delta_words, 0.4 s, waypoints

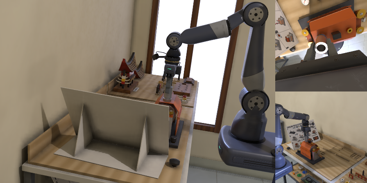R 177 392 1400, 0 100 0, 24 0 97, 34. Base. Camera 634, 3 28 96, 100 -9 0

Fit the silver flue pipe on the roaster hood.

R down 7 near 1 cw 1 close 10 B500500500
